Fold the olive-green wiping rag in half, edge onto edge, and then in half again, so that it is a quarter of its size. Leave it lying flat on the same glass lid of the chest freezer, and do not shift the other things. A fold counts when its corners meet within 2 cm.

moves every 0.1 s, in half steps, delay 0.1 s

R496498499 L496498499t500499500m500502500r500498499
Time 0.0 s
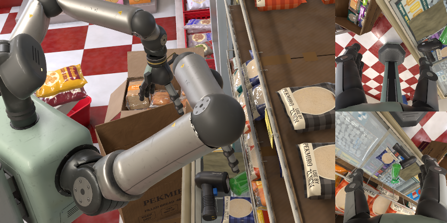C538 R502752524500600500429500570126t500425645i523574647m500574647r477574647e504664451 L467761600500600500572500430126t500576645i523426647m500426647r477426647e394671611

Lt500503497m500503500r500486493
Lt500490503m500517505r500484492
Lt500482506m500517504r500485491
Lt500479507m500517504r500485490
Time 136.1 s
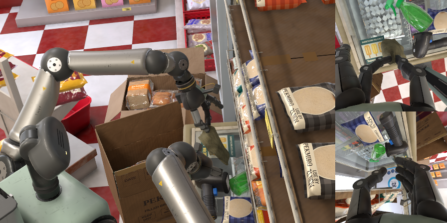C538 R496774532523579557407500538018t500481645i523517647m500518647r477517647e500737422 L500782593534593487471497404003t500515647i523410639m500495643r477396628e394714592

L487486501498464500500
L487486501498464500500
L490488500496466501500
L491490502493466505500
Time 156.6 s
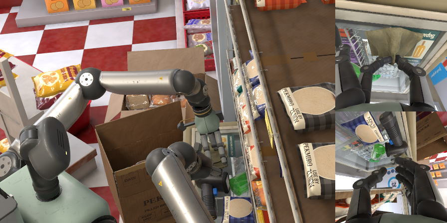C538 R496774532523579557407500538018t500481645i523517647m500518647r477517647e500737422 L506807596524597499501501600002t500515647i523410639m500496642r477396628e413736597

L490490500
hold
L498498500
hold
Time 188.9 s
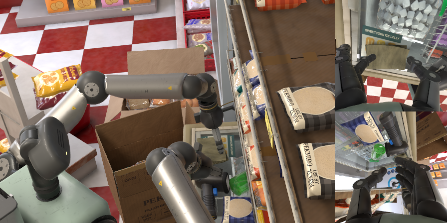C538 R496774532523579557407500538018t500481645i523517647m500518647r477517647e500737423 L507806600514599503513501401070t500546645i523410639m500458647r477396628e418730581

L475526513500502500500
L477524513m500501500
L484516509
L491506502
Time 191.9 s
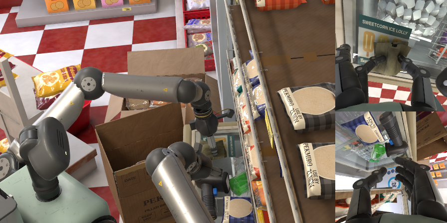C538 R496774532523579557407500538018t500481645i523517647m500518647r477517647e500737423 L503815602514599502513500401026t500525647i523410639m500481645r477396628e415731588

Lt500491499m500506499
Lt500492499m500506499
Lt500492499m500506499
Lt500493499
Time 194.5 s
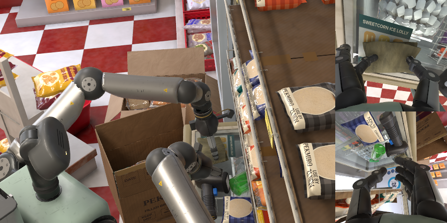C538 R496774532523579557407500538018t500481645i523517647m500518647r477517647e500737422 L503815602514599503513501401064t500544645i523410639m500463646r477396628e415731588

L488476499
L482476498
L484484499
hold
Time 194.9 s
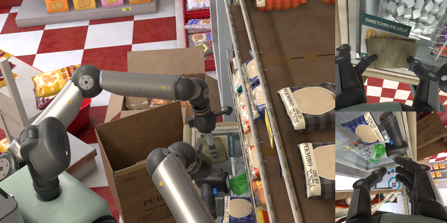C538 R496774532523579557407500538018t500481645i523517647m500518647r477517647e500737422 L502812602514599503513501401067t500546645i523410639m500461646r477396628e413728588

L498498500
hold
Lt500490500m500506500
Lt500489500
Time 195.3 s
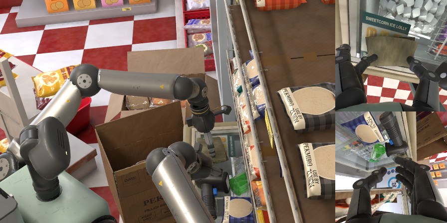C538 R496774532523579557407500538018t500481645i523517647m500518647r477517647e500737422 L501811602514599503513501401067t500546645i523410639m500461646r477396628e413728588

hold
Lm500504500
hold
hold
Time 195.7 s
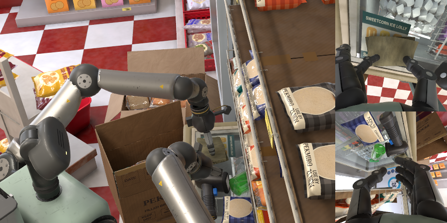C538 R496774532523579557407500538018t500481645i523517647m500518647r477517647e500737422 L501811602514599503513501401053t500537645i523410639m500467646r477396628e413728588

hold
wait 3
L498510500
L498522500
L496524501
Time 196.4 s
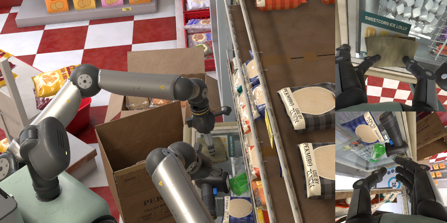C538 R496774532523579557407500538018t500481645i523517647m500518647r477517647e500737422 L501812602514599503513501401049t500535645i523410639m500468646r477396628e413728588

L496514501
L496506499
hold
hold
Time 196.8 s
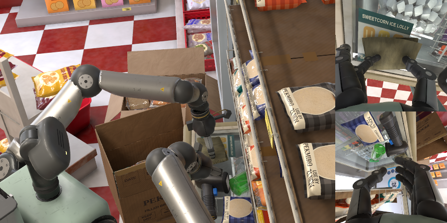C538 R496774532523579557407500538018t500481645i523517647m500518647r477517647e500737422 L501815602514599503513501401049t500535645i523410639m500469646r477396628e413729590

hold
Lt500493501m500503501
Lt500495502m500507499
Lt500495502
Lt500494501m500508498
L498504502t500492500m500506499
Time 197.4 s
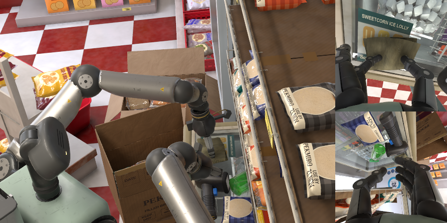C538 R496774532523579557407500538018t500481645i523517647m500518647r477517647e500737422 L501815602514599503513501401040t500531647i523410639m500473646r477396628e413729590

Lt500491500m500506500
Lt500491500m500505500
Lt500492499m500505499
Lt500491499m500506499
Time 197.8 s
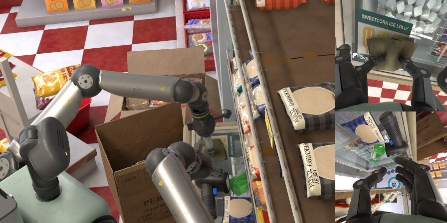C538 R496774532523579557407500538018t500481645i523517647m500518647r477517647e500737422 L501815602514599502512501401027t500524647i523410639m500479645r477396628e413729590

Lt500491499m500506499
Lt500492499m500505499
Lt500492499m500505499
Lm500505499
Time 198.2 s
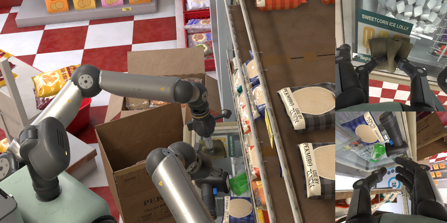C538 R496774532523579557407500538018t500481645i523517647m500518647r477517647e500737422 L501815602514599502513501401013t500515646i523410639m500485644r477396628e413729590

Lm500505499
Lm500506499
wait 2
L496496501m500506498
L496486501m500507498
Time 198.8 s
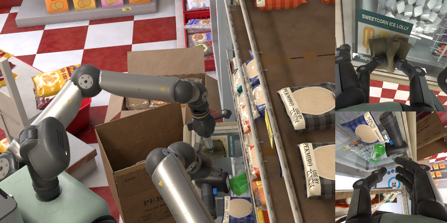C538 R496774532523579557407500538018t500481645i523517647m500518647r477517647e500737422 L501815602514599503513501401008t500513646i523410639m500487645r477396628e413729590

L498474502500500500500
L498464500
L499460496498498500500m500507498
L504460493494496501500
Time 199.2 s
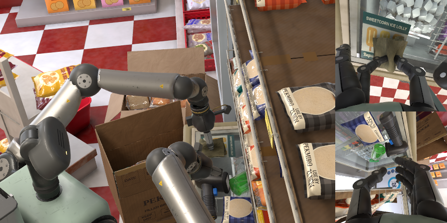C538 R496774532523579557407500538018t500481645i523517647m500518647r477517647e500737422 L501809602514599502513501401007t500513646i523410639m500488645r477396628e413727588

L512470484489494502500
L519482478487492501500m500507497
L520488476487490501500
L515492479489492502500m500507497
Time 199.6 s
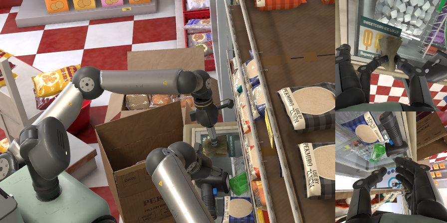C538 R496774532523579557407500538018t500481645i523517647m500518647r477517647e500737422 L504804598513599495518493402007t500513646i523410639m500489645r477396628e415728585

L507494487494494501500
hold
hold
hold
hold
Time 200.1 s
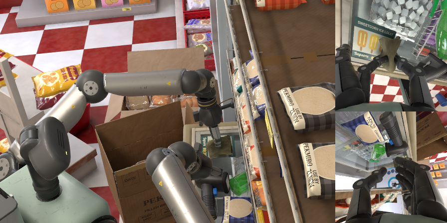C538 R496774532523579557407500538018t500481645i523517647m500518647r477517647e500737422 L506803596513599492522489403007t500513646i523410639m500489645r477396628e418730583

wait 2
Li500501501m500503501r500502502
Li500508505m500507498r500507506
Li500506504m500507497
Li500508505m500508497r500507506
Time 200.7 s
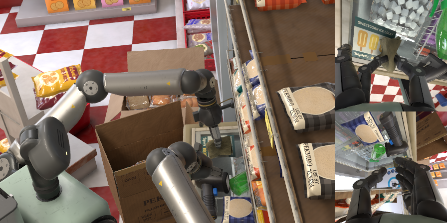C538 R496774532523579557407500538018t500481645i523517647m500518647r477517647e500737422 L506803596513599492521489403007t500514646i523413641m500489645r477399631e418730583

Li500508504r500507505
Li500508504r500507505
Li500508504r500507505
Li500508504r500508505
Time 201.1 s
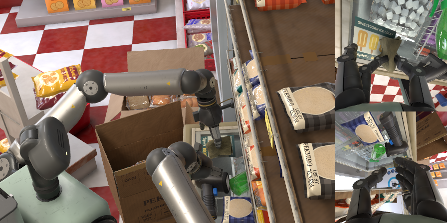C538 R496774532523579557407500538018t500481645i523517647m500518647r477517647e500737422 L506803596513599492521489403007t500514646i523422646m500489645r477408637e418730583

Li500508504r500508505
Li500508504r500508505
Li500508503r500508504
Li500509503r500508504
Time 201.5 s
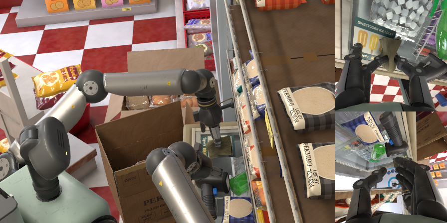C538 R496774532523579557407500538018t500481645i523517647m500518647r477517647e500737422 L506803596513599492521489403007t500514646i523430650m500489645r477416642e418730583

L498498500498500500500i500509503r500508504
L498500500490500498500i500509503r500508504
L498500502482500496500i500509502r500508503
L498500502479500495500i500509502r500508503
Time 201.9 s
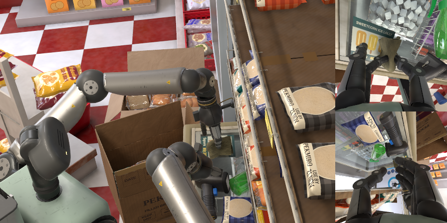C538 R496774532523579557407500538018t500481645i523517647m500518647r477517647e500737422 L506803596514598487521485404007t500514646i523440654m500489645r477425647e417730584

L498500500479500495500i500509502r500508503
L500500498479500495500i500509502r500508503
L500500498479500495500i500509502m500507497r500509503
L498500498479500495500i500505501r500509503
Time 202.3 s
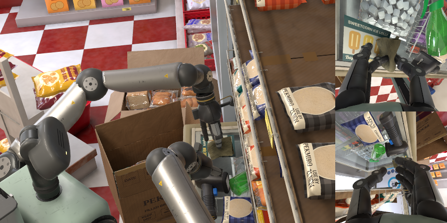C538 R496774532523579557407500538018t500481645i523517647m500518647r477517647e500737422 L507803595517595472520469407007t500514647i523451656m500490645r477434650e416734591

L498500500479500495500i500501500m500507497r500509502
L498500500477498495500i500498500m500507497r500509502
L500500498479498495500r500509502
L498500500479500495500i500499500m500507497r500509502
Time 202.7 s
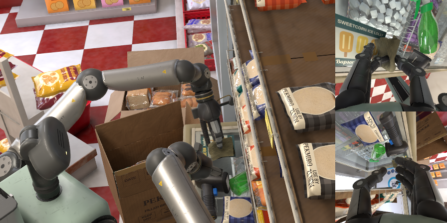C538 R496774532523579557407500538018t500481645i523517647m500518647r477517647e500737422 L507804595520588457520453414006t500515647i523453656m500491644r477445653e414738598

L498500498479500495500i500498499r500509501
L498500500479500495500i500497499r500509501
L498500498479500495500i500498499r500509500
L500500498479500495500i500503500r500509500
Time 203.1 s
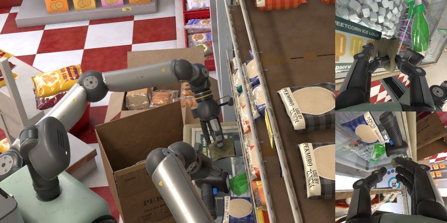C538 R496774532523579557407500538018t500481645i523517647m500518647r477517647e500737422 L508804594523580444518440422006t500515647i523451656m500491644r477455655e413744603

L498502498476500497500i500506500r500509500e508538512
L498502498477500495500i500507501r500509500
L498502500479498495500i500506500r500509499
L498500500479498495500i500506500r500508499
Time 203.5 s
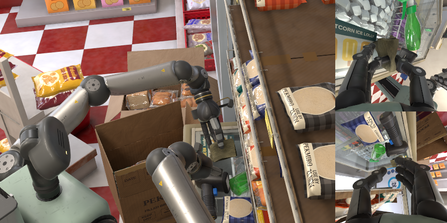C538 R496774532523579557407500538018t500481645i523517647m500518647r477517647e500737422 L508804593525570433516429432006t500515647i523456656m500491644r477464655e413751607

L498500498479500495500i500504500r500507499
L500500498479500495500i500504500r500506499
L500500498480500496500i500504500r500505499
L498500498488500497500r500504499
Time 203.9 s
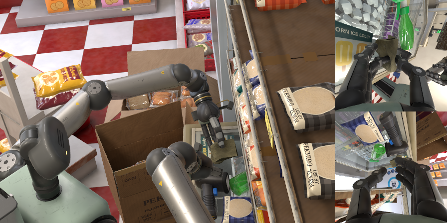C538 R496774532523579557407500538018t500481645i523517647m500518647r477517647e500737422 L509804593528556422514417446006t500515647i523462656m500491644r477473653e412758611

Lr500504499
L496498499498500500500i500502500
Lr500503499
hold
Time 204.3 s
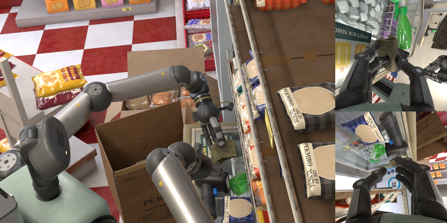C538 R496774532523579557407500538018t500481645i523517647m500518647r477517647e500737422 L509804593528553420513415449006t500515647i523464656m500492644r477477652e412760611

Lr500502499
Lr500502499
L497498497r500502499
L497498495r500502499
Lr500502499
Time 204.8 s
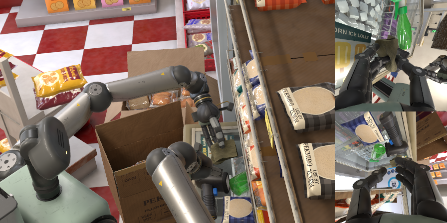C538 R496774532523579557407500538018t500481645i523517647m500518647r477517647e500737422 L509804593528553420513415449006t500515647i523465656m500492644r477480651e412760611

Lr500502499
Lr500502499
Lr500502499
Li500497499r500504498
Li500503500r500504499
Li500504500r500504499
Li500506500r500504499
Li500504500
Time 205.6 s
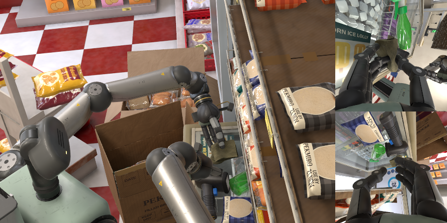C538 R496774532523579557407500538018t500481645i523517647m500518647r477517647e500737422 L509804593528553420513415449006t500515647i523466656m500492644r477485649e412760611

Lm500506498
Lr500501499
hold
Lr500501499
Li500500499
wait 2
L494504509498500500500i500502500
L492510519494500499500i500504499
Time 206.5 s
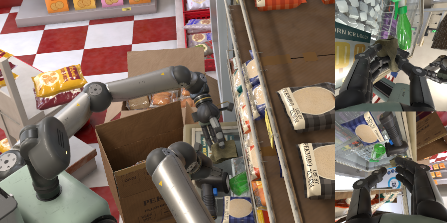C538 R496774532523579557407500538018t500481645i523517647m500518647r477517647e500737422 L509804593528552420513415449006t500516647i523470655m500492644r477488647e412760611

L491512523
L491510525
L489506522498500498500i500502499
L489506522i500502499
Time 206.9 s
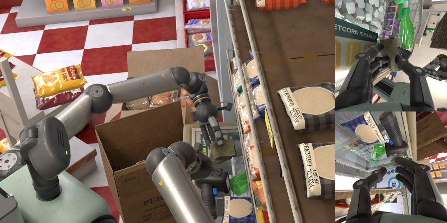C538 R496774532523579557407500538018t500481645i523517647m500518647r477517647e500737422 L508807597528550418513414451006t500516647i523474654m500492644r477488647e412763612

L491506521500500500500i500503499
L495504515i500503499
Li500503499
L496498501
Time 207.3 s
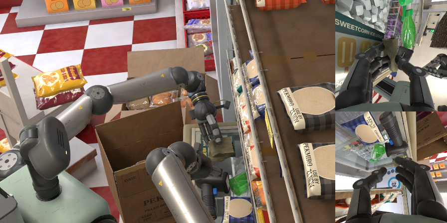C538 R496774532523579557407500538018t500481645i523517647m500518647r477517647e500737422 L507808602528550418512413452006t500515647i523477653m500492644r477488647e413764612

Li500503499
hold
Li500502499
Li500502499
L496500499i500502499
L495502503506500501500i500502499
L494504507510500502500i500502499
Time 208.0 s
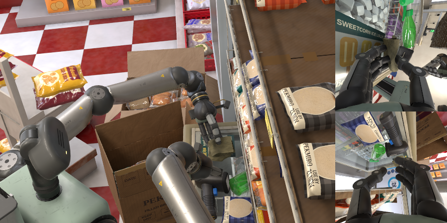C538 R496774532523579557407500538018t500481645i523517647m500518647r477517647e500737422 L507808602528550418512413451006t500515647i523482651m500492644r477488647e413764612

L494504507512500503500i500502499e511492488
L494506507514500503500i500502499
L495504505514500503500i500502499
L495504505510500502500i500502499m500507497
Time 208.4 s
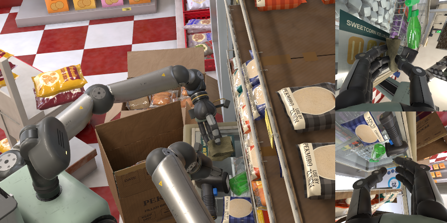C538 R496774532523579557407500538018t500481645i523517647m500518647r477517647e500737422 L506810603527556422514417445006t500515647i523484650m500492644r477488647e413762610

L495502503506500501500i500502499
Li500502499
hold
Li500502498
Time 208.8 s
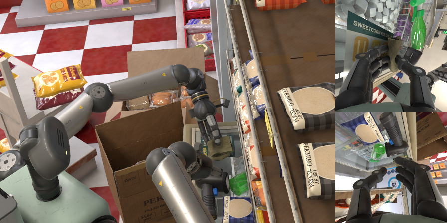C538 R496774532523579557407500538018t500481645i523517647m500518647r477517647e500737422 L506811605526561426515421440006t500515647i523485649m500491644r477488647e414760610

L496496499498500500500
L498490500492500498500
L498484500487500495500i500501499
L497476497479500493500
L497472493475500494500
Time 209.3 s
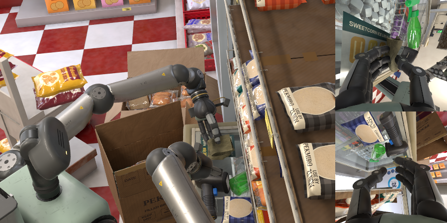C538 R496774532523579557407500538018t500481645i523517647m500518647r477517647e500737422 L506809604527555421513417446006t500515647i523488647m500492644r477488647e414762610

L500478482479500495500
L504486470485500495500
L503492466488500497500
L504494464490500498500
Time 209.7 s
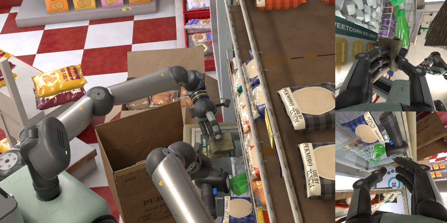C538 R496774532523579557407500538018t500481645i523517647m500518647r477517647e500737422 L507805601529544415510410457006t500515647i523488647m500492643r477488647e413765612

L505494468492500498500
L504494474492500498500
L499496485
hold
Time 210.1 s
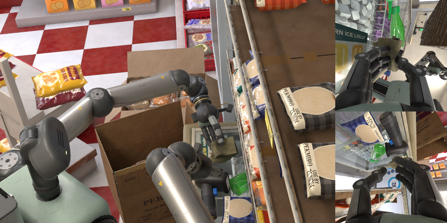C538 R496774532523579557407500538018t500481645i523517647m500518647r477517647e500737422 L509804593529537412509407464006t500515647i523488647m500492643r477488647e412767613

hold
hold
hold
hold
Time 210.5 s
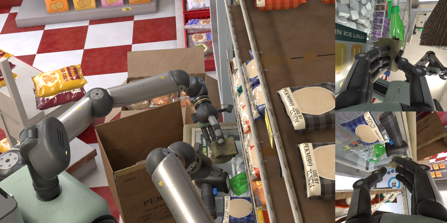C538 R496774532523579557407500538018t500481645i523517647m500518647r477517647e500737422 L509804593529537412509407464006t500515647i523488647m500492643r477488647e412767613

hold
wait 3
L501492496e511500488
L506488493498500498500e516502485
L515488489497500497500
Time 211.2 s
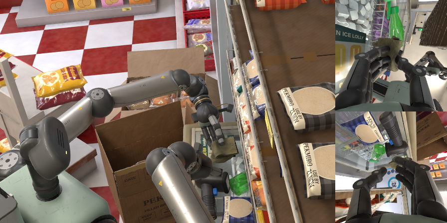C538 R496774532523579557407500538018t500481645i523517647m500518647r477517647e500737422 L509803593529537412509407464006t500515647i523488647m500492643r477488647e413767613

L523494487496500499500
L526496485
L526498485498498500500
L521500488
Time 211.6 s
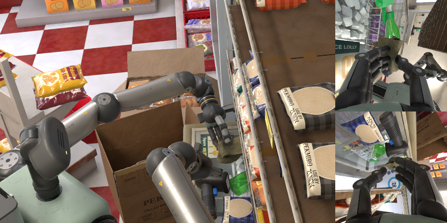C538 R496774532523579557407500538018t500481645i523517647m500518647r477517647e500737422 L514802591529535411508406466006t500515647i523488647m500492643r477488647e418769607

L514500491498500500500
L505498495
hold
hold
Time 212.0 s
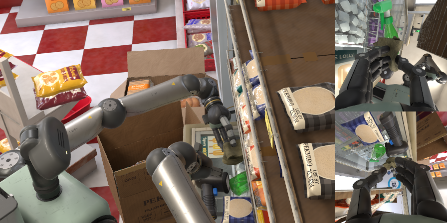C538 R496774532523579557407500538018t500481645i523517647m500518647r477517647e500737422 L518802589530534411509406467006t500515647i523488647m500492643r477488647e422771602

hold
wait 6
L494504499
L494508499
L492512500
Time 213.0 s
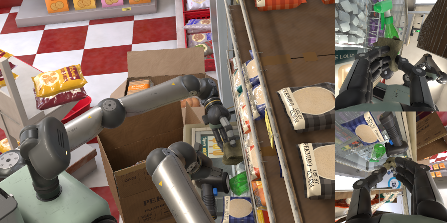C538 R496774532523579557407500538018t500481645i523517647m500518647r477517647e500737422 L518802589530534411509406467006t500515647i523488647m500492643r477488647e422771603

L491512502
L487510503
L483506504
L481504504e492500510
